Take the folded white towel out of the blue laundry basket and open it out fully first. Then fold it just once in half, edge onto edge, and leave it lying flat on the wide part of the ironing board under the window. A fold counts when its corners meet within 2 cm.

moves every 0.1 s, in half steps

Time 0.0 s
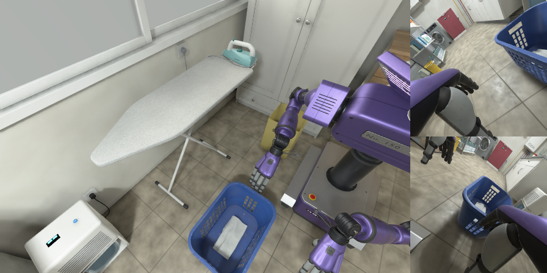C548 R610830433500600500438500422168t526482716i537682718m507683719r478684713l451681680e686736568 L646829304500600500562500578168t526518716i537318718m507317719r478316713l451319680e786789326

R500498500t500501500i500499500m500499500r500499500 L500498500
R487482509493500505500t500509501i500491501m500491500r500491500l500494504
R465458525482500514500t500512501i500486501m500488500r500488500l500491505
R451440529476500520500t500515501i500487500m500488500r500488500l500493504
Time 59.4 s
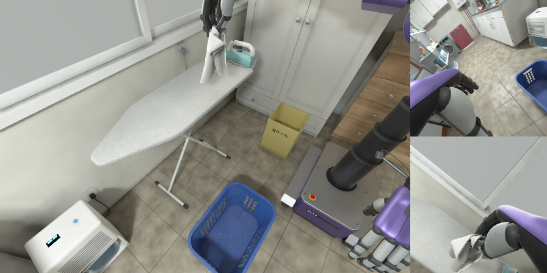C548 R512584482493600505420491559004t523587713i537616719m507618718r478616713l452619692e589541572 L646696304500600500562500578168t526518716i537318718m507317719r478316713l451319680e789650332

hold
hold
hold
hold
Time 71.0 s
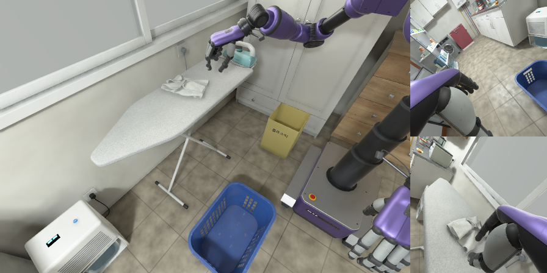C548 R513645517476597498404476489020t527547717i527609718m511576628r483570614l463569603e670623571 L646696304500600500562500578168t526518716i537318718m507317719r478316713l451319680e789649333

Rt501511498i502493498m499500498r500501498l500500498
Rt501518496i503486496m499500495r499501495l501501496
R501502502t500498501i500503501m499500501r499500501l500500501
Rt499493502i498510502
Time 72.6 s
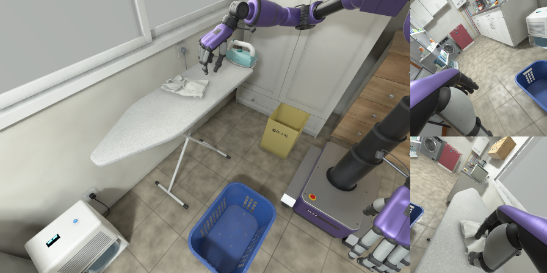C548 R507649518487599493420485442025t526546717i532617719m507577630r482570615l463568604e656602586 L646696304500600500562500578168t526518716i537318718m507317719r478316713l451319680e789649333

R483508505501468496500i500501500m499500500e424462505
R483510505503468495500m498500500
R485512505503468495500i501501500
R484518501505468494500m498500500
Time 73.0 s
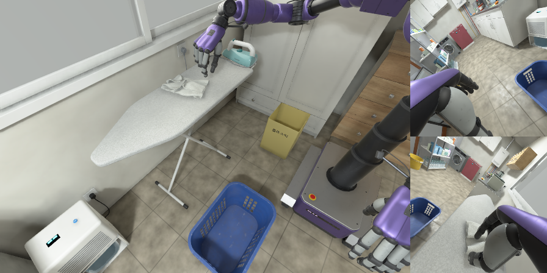C548 R504652519493599492438489423025t526546717i534617719m505577630r482570615l463568604e644596587 L646696304500600500562500578168t526518716i537318718m507317719r478316713l451319680e789649333

R483526499505470494500
R483532499505472496500i500501500m498500500
R487538500506474498500i501500500
R491536499506480498500i500499500
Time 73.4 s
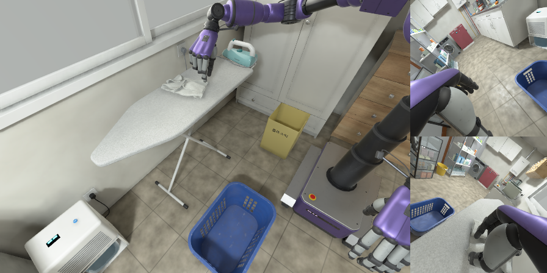C548 R500659518497600494456493410025t526546717i536618719m504576630r482570615l463568604e631593583 L646696304500600500562500578168t526519716i537318718m507317719r478316713l451319680e789649333

R496534499504488499500i499500500
R498530501503494501500m499500500
R501530502e478498490
R503518501
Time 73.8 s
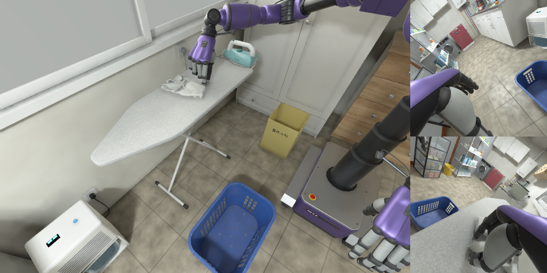C548 R500666518499600496461495408025t526546717i536618719m504576630r482570615l463568604e626592581 L646696304500600500562500578168t526519716i537318718m507317719r478316713l451319680e789650333

R503506501
R503498501
Ri497500500m501500500
Ri496500500m502500500
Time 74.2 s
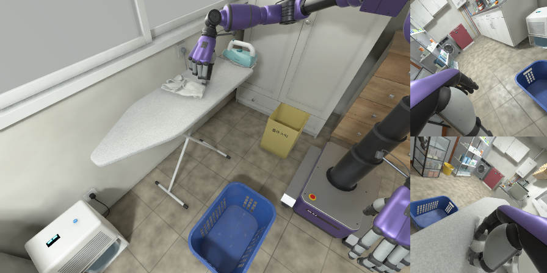C548 R500666518498600496460495408025t526546717i535618720m504576630r482570615l463568604e627593581 L646696304500600500562500578168t526519716i537318718m507317719r478316713l451319680e789650333

Ri495500500m503500500
Rt500504501i496500500m503500501
Ri496498500m502501501
Rt500505500m502501501
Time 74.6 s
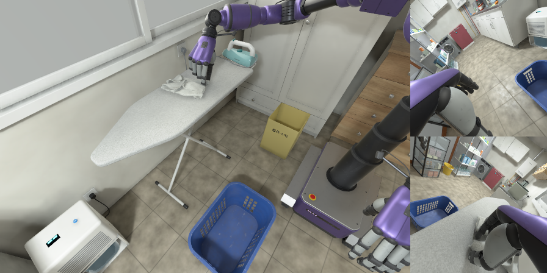C548 R500666518498600496460495408022t526550718i530619720m508575629r482570615l463568604e627593581 L646696304500600500562500578168t526518716i537318718m507317719r478316713l451319680e789650333

Rt500506500i498496500
Rt500506499i498495499
Rt500505500i498495500m501501501
Rt500504500i499495500
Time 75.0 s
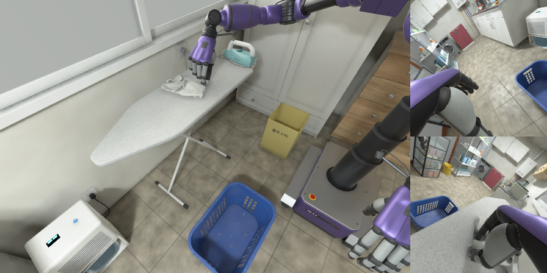C548 R500666518498600496460495408014t526556718i528615720m510576630r482570615l463568604e627593581 L646696304500600500562500578168t526518716i537318718m507317719r478316713l451319680e789650333

Rt500503500
Rt500504500i500493500
Rt500504500i499494500m501500500
Rt500504500i499493500
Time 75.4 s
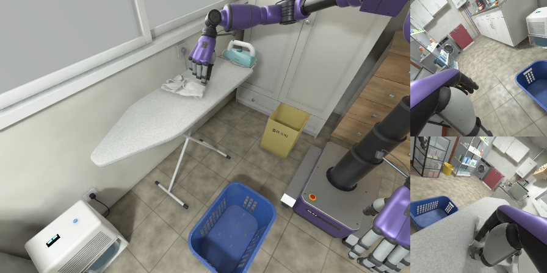C548 R500666518498600496460495408005t527561718i527608720m511576630r482570615l463568604e627593581 L646696304500600500562500578168t526518716i537318718m507317719r478316713l451319680e789650333

Rt500504500i500493500
Rt500504500i501493500
Rt500504500i501492500
Rt500504500i501492500
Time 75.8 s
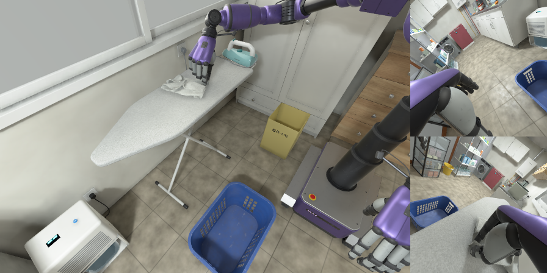C548 R500666518498600496460495408000t527565718i528600721m511576630r482570615l463568604e627593581 L646696304500600500562500578168t526518716i537318718m507317719r478316713l451319680e789650333

Rt500505500i501492499
Rt500505500i501492499
Rt499506500i501492499
Rt500505498i501493498
